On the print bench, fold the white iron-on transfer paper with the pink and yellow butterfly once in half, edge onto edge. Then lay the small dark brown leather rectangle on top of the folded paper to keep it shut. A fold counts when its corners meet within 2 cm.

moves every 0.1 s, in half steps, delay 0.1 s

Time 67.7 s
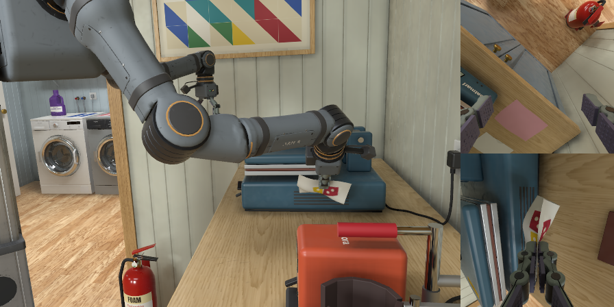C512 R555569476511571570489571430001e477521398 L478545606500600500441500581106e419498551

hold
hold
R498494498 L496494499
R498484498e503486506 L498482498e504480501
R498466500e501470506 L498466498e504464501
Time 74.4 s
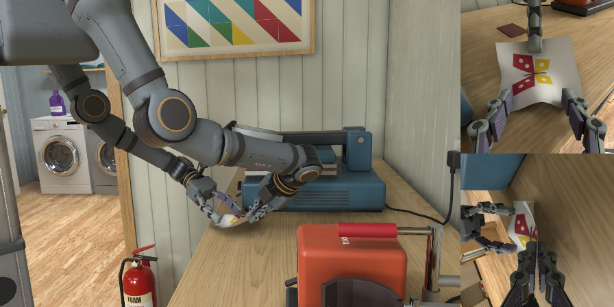C512 R511589479454571554546571447001e470518414 L494595498560540431424500435064e404519510

hold
hold
hold
L496498501
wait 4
L498500498
L498502498
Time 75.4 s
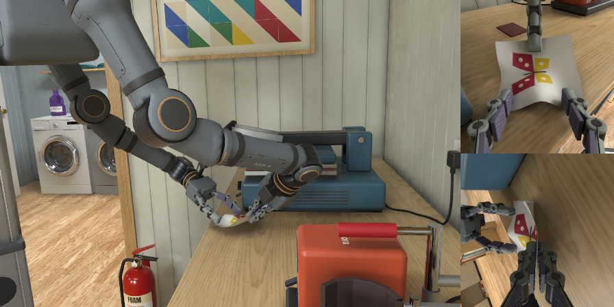C512 R511589479454571554546571447001e470518414 L494595499560540431424500435064e404519510

hold
L498502498
hold
L498502498
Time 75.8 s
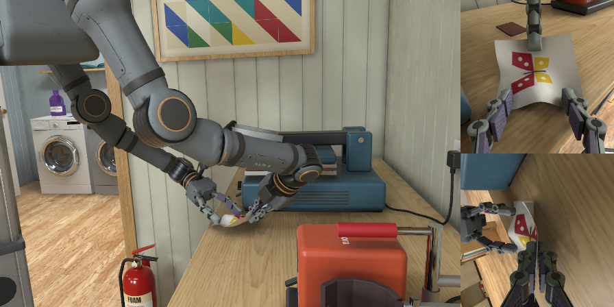C512 R511589479454571554546571447001e470518414 L494596498560540431424500435064e405519511

hold
L498504498
L498498500
hold
